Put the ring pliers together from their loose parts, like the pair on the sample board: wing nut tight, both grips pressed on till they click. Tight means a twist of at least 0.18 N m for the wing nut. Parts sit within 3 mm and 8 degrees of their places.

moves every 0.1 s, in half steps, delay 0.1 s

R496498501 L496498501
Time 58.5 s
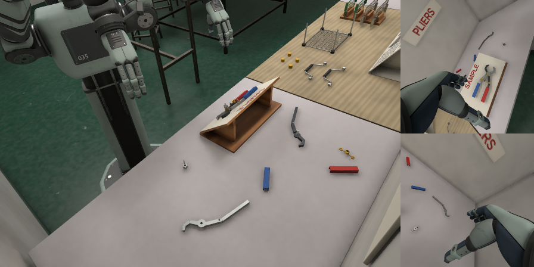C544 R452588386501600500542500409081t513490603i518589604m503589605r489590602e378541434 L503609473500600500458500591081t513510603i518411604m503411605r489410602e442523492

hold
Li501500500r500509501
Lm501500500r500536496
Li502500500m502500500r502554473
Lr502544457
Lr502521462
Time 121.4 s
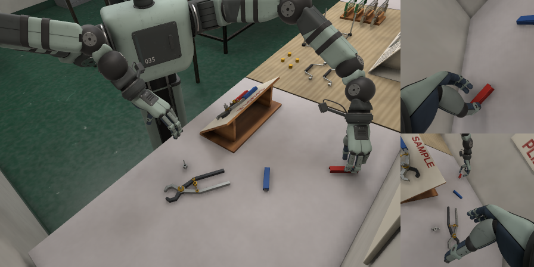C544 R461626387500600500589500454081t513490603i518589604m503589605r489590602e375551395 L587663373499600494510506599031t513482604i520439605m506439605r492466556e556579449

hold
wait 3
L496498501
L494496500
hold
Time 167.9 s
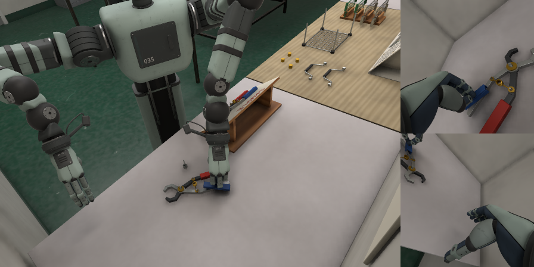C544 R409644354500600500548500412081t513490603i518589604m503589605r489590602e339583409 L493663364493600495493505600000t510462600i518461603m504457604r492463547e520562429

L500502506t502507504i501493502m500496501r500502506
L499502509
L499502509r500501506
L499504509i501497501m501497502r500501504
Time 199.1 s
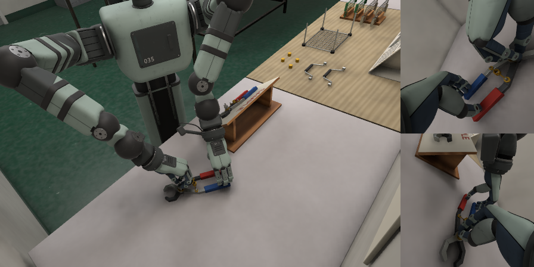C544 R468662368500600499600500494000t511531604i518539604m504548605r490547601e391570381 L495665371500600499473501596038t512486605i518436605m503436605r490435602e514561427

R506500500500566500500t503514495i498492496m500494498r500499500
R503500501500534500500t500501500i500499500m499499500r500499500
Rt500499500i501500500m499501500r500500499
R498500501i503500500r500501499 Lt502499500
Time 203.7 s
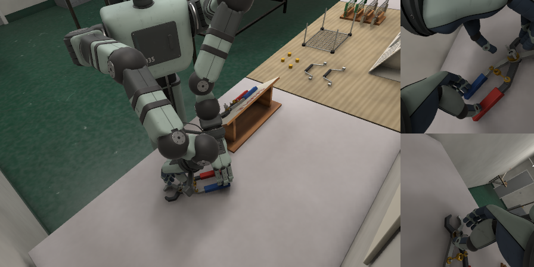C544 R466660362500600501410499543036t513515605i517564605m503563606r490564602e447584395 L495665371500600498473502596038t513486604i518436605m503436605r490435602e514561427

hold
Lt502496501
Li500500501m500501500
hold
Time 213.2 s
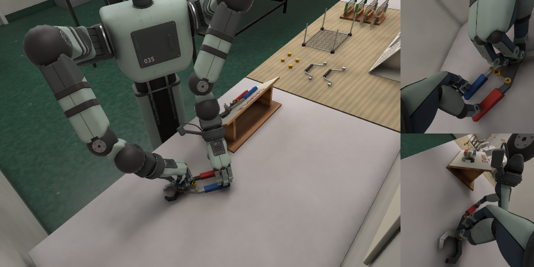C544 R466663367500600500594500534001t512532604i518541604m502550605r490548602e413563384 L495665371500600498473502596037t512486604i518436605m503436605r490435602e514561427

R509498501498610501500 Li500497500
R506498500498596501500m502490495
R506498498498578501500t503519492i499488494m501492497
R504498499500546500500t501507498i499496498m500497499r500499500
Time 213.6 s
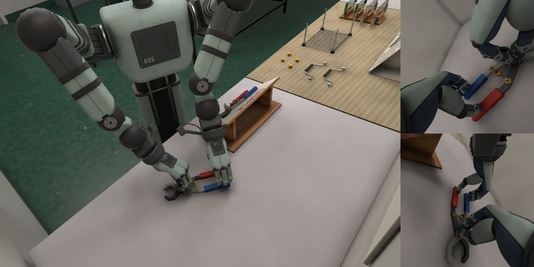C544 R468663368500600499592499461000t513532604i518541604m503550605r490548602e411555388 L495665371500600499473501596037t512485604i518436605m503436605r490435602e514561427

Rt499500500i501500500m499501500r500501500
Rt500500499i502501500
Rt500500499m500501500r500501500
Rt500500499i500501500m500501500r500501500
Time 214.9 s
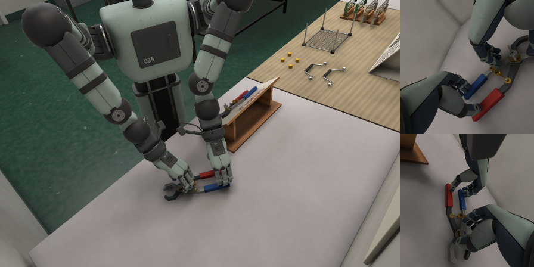C544 R468663367500600500586499449035t512515604i518563605m504564605r489564602e414554390 L495665371500600499473501596037t512485605i518436605m503436605r490435602e514561427

R500496500
R500494500 Lm500499500
R500490500500494500500 Lt502501500
R501488502500482500500
R497490503500456500500
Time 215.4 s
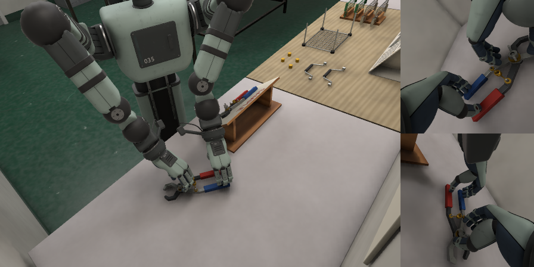C544 R468662367500600500587500451035t512515604i518563605m503564605r489564602e414553390 L495665371500600498473502596037t512486604i518436606m503436605r490435602e514561427

R494496502500430500500
R492498500500410500500
R491500499502398499500 Li500498500
R493500498502392499500 Lt503501500
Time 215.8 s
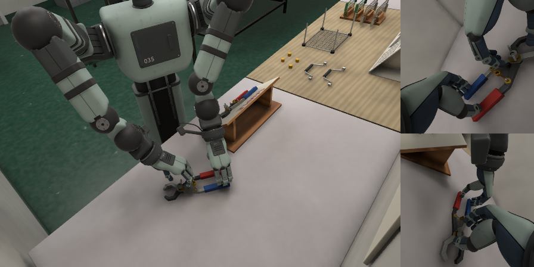C544 R467660368500600499600500496035t512515604i518563605m503564605r489564602e409555388 L494665371500600498473502596037t512486604i517436606m503436605r490435602e514561427

R493500498500390500500
R492500496500390500500
R494502494502390499500 Li500497500
R496502493502392499500 Lt503500501
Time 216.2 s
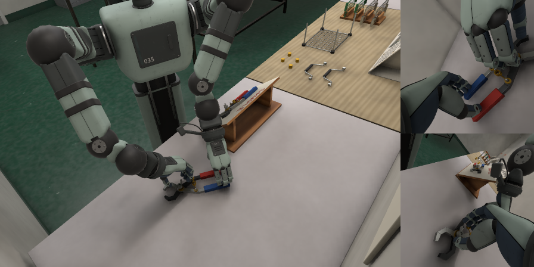C544 R465660367501600499572500570035t512515604i518563605m503564605r489564602e416565384 L495665371500600498473502596038t512486604i518436605m504436605r490435602e514561427

R498500492500392500500
R500500492500392500500
R500500492501392502500
R501500491501392502500
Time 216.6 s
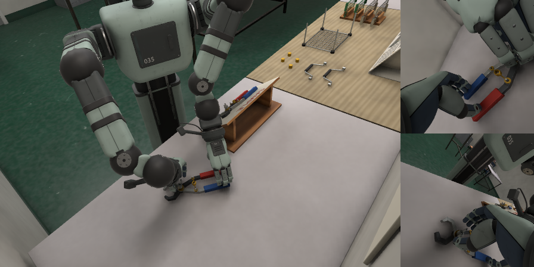C544 R464660365501600500499500600035t512515604i518563605m503564605r489564602e427578384 L495665371500600499473501596037t512485604i518436605m504435605r490435602e514561427

R504500492500394500500e564532530 Lm500501501
R505500494500408500500
R505498496500428500500 Li500498501
R504500499500460500500
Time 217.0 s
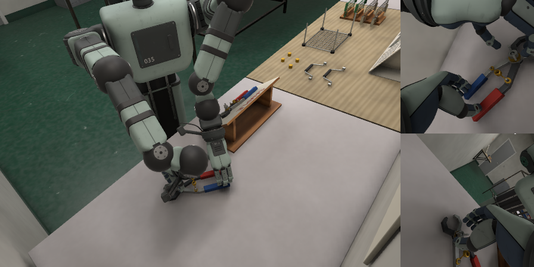C544 R465660363500600501430500571035t512515604i518563605m503564605r489564602e440585389 L495665371500600499473501596038t513486605i518435605m504436605r490435602e514561427

Lm499500500
Li500499500m499500500
hold
R498502501500500500500 Li499500500
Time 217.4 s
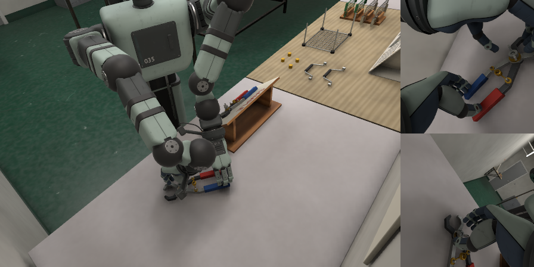C544 R465660363500600501418499557035t512515604i518563605m503564605r489564602e443586391 L495665371500600499473501596038t513486605i518435605m503436605r490435602e514561427

R499506503500492500500
R499510503500486500500t500502500i500499500m500499500r500498500 Lt502500500
R499512503500486500500t500505500i500496500m500495500r500495500
R499512503500488500500r500495500 Li500501500
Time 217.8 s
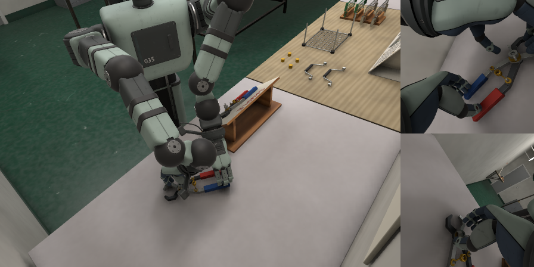C544 R465662363500600501414499552034t512516604i518563605m503563605r489563602e444587392 L495665371500600499473501596038t513486605i518435605m503436605r490435602e514561427

R499508503500496500500t500505500i500496500m500495500r500495500
R499502503500506500500t500504500i500496500m500495500r500495500
R499500503500518500500t500504500m500496500r500495500
R496500501498530501500t500504500i500496500m500495500r500495500
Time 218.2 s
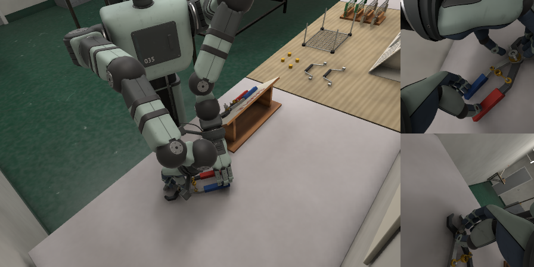C544 R465663363500600501414499552023t513522604i518557605m503556605r489556602e445588393 L495665371500600498473501596038t513486604i518435605m503436605r490435602e514561427

R495500504500548500500t500504500i500496500m500495500r500495500
R495500506500568500500t500504500m500495500r500495500 Lt502499500i500502500m500499500
R494500508500590500500t500504500i500496500m500495500r500495500
R495500510500604500500t501500500i500496500m500495500r500499500
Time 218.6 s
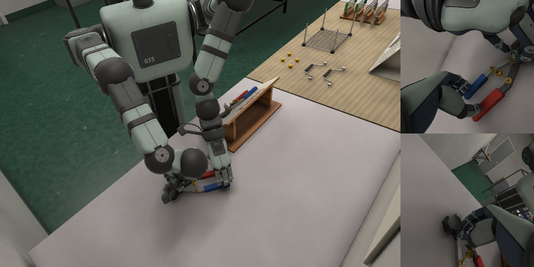C544 R464663364500600501443500582014t512525605i518553605m503551605r489551603e439586389 L495665371500600498473501596038t513486604i518435605m503436605r490435602e514561427

R495500510501610502500t500499500i500496500m500495500 Lt501499501
R497498511501612502500i500496501m500500499
R501500510500612500500i500496500m500501499 Lt501498501i499502501
R503500510498612501500i500495500
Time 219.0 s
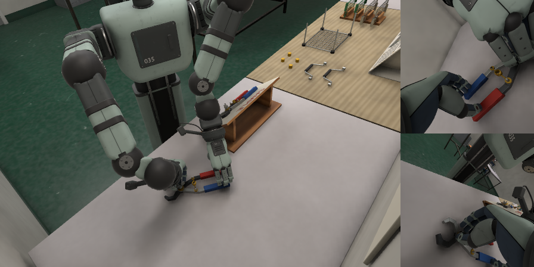C544 R464663366500600500521499598013t511523605i518549606m503549605r489552603e426577383 L495665371500600499473501596038t513486605i518435605m503436605r490435602e514561427

R503500510498612501500t502504499i500495499r500498499 Li499503500
R504500507500612500500t503514496i499494498m500496499r500496499 Lt501498500
R506500506500612500500t504525491i499490495m500493498r501495498
R508500504498612501500t504529487i499487493m501490496r501494498
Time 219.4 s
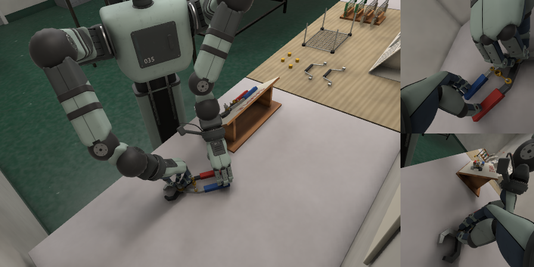C544 R465663368501600500586499551005t512528604i517542604m503550605r489551603e415565384 L495665371500600499473501596038t512486605i517436606m503436605r490435602e514561427

R509498501499614503500t503523489m501488494 Li500502500
R510498499498612501500t503521490i499487493m501487494 Lt502498499
R508498498498598501500t503516493i500492496m500486493r500497499e516476518
R505498494498578501500t504516493m500486493
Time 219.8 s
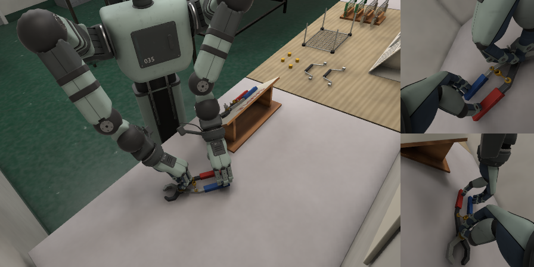C544 R468663369500600500596500472000t511537601i517537602m505549605r490548601e412556388 L495665371500600499473501596037t513485604i517437605m503436605r490435602e514561427

R501498496498546501500t505519490i500492496 Lt500499500i500501500
R497498497498518501500m500490496
Ri501492496
hold
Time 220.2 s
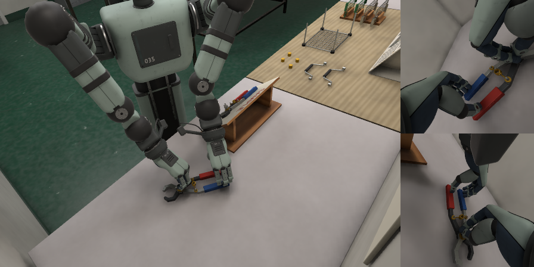C544 R469663368501600499584499446000t508537601i516536602m504548606r489549602e416554390 L495665371499600498473502596036t514485604i518437605m503436605r490435602e514561427

Rt506515493i501493497m500492497r501497499 Lt499500500m500501500
Rt502505498i500498499m500497499r500499500 Li500500501
Rt500499500i500501500m500500499r500501500 Lt498500500i500500501
Rt501499500m500500499 Lt498500501i500499500
Rt501499500i500501500m500500499r500501500
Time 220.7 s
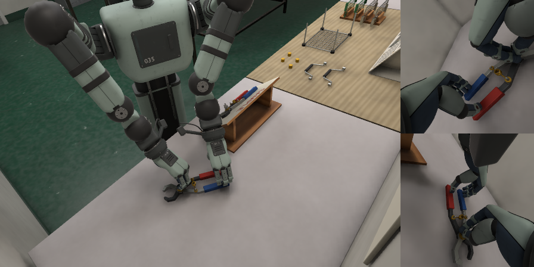C544 R469663368501600499584499446000t507537601i516536602m504550606r489549602e416553391 L495665371500600498473502596036t514485604i518437605m503436605r490435602e514562427

Rt502499500i500502500m500500499r500502500 Lt497501501m500499500
Rt502497500i499504500m500502499r500503500
Rt503492502i499510502m500506500r500507500
Rt504486503i500516503m500510499r500508500 Lt497503500
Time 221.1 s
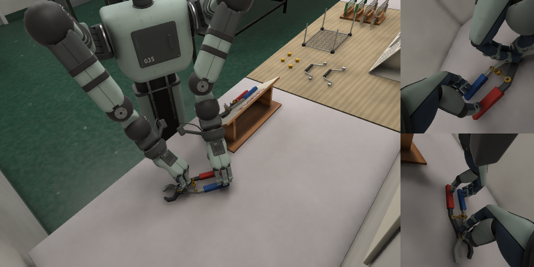C544 R468663368501600499584499446000t507535601i516537601m504551605r489551602e415553391 L494665371499600499473501596035t514484605i518436605m503436605r490435602e514561427

Rt505483503i500523504m500511499r501509500 Lt496503500
Rt503487502i501527503m500508500r501508500
Rt502492501i502524501m500503501 Lt496504500
Ri503511500r500502500
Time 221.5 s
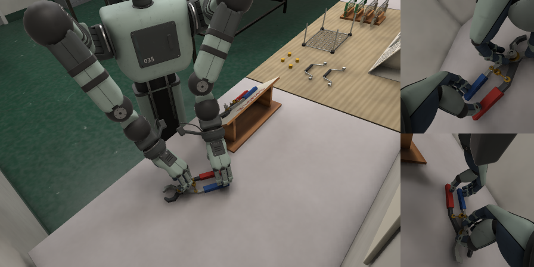C544 R468663368500600499584499445029t511519604i516559605m504563605r490561602e415553391 L494665371500600499473501596035t513484604i517437605m503436605r490435602e514562427

Ri501498500
Ri500493501 Lm500500501
R501496502 Li501498501
R501494502500498500500i500497500 Lt496504501
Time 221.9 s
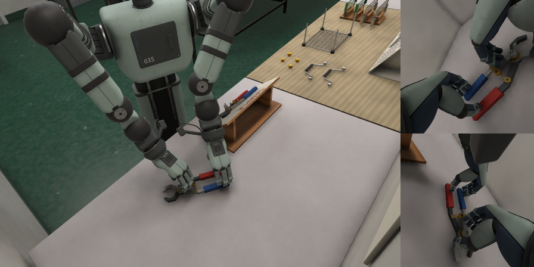C544 R468663368500600499584499446037t512516605i518566605m504563606r490564602e416553391 L494665370500600499472501596036t513485604i517437605m503436605r490435602e514562427

R500490500500492500500
R500490500500480500500 Lt495504501
R498492501500456500500
R495494504503430501500 Lt495504500
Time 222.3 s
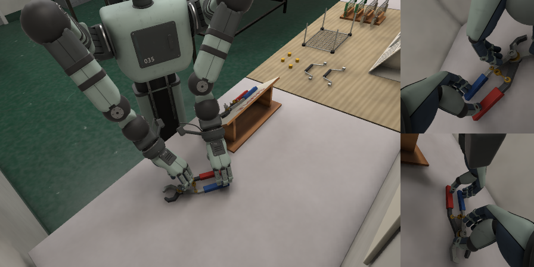C544 R468661368500600499588499452035t512515605i518563605m504563606r490564602e414552391 L494665370500600499472501596036t513484605i518437606m503436605r490435602e514561427

R492498502502408499500 Lt495505500i500498500
R492500500502396499500
R491500499500390500500 Li500497500m501499500
R493500498500388500500
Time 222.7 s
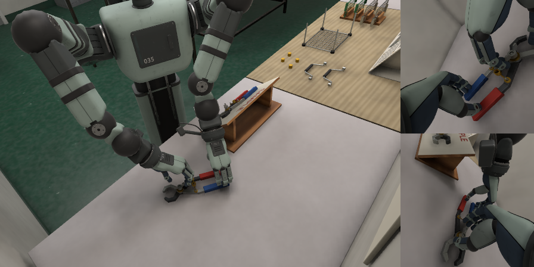C544 R466661368500600500599500513035t512515605i518563605m504563606r490564602e410557387 L494665370500600499472501596036t513485605i518437605m503436605r490435602e514561427

R494500495502388499500 Lt496505499
R494500494502388499500
R496500493502388499500
R498500492500388500500 Lt496505500
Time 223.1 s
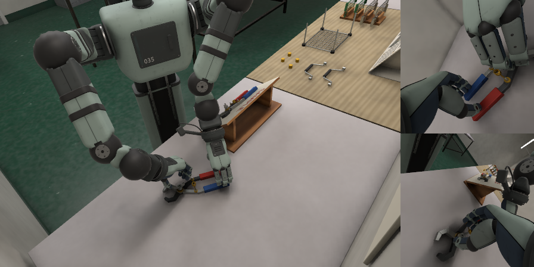C544 R464661367501600500557500582035t512515605i518563605m504563606r490564602e418568384 L494665370500600499472501596036t512485604i518437605m504436605r490435602e514561427

R500500492500390500500 Li500497501m500499501
R502500493500390500500
R502500493500390500500 Lm499499501
R504500492500392500500 Lt497504501
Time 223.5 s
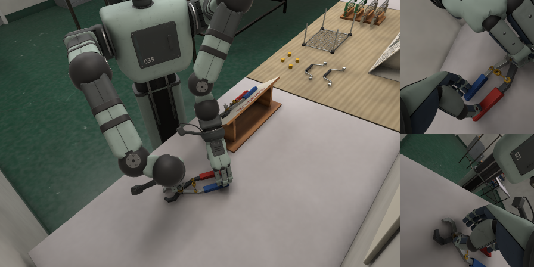C544 R464661365501600501477500597035t512515605i518563605m504563606r490564602e431581385 L494665370500600498473502596037t512486604i518437605m504436605r490435602e514561427

R506500494500408500500 Lt497503501i500496501
R505500496498428501500e545512530
R502500499498460501500 Lt498503500
R502498499500486500500 Lm500499500
